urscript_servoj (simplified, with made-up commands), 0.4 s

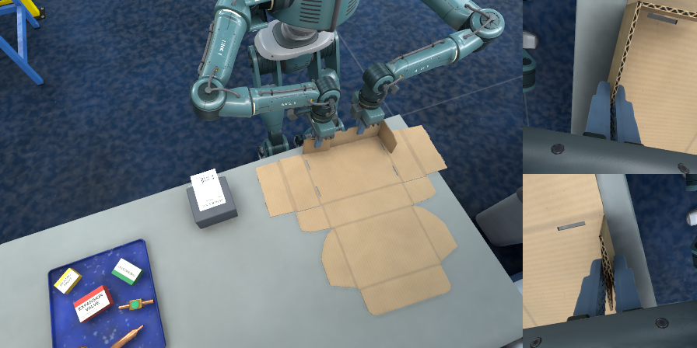R joints 77 37 -95 120 66 -85 -1, 380 -109 58, 14 -2 -99, -99 7 -14, 10. L joints 81 24 -98 112 70 -82 -3, 385 40 59, 13 0 -99, 99 -7 13, 3. Torso joints 385. Base. Camera 781 -430 876, -39 13 -91, 33 94 -1
right: servoj([1.3368, 0.6482, -1.6519, 2.0940, 1.1599, -1.4770, -0.0150])
right: rq_move(231)
left: servoj([1.4078, 0.4192, -1.7132, 1.9593, 1.2177, -1.4336, -0.0558])
left: rq_move(249)
set_torso([0.385])
set_base([0.000, 0.000, 0.0000])

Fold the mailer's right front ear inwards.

right: servoj([1.3377, 0.6449, -1.6509, 2.0887, 1.1620, -1.4769, -0.0172])
right: rq_move(186)
left: servoj([1.4052, 0.4180, -1.7157, 1.9567, 1.2197, -1.4302, -0.0649])
left: rq_move(252)
set_base([0.000, 0.000, 0.0001])
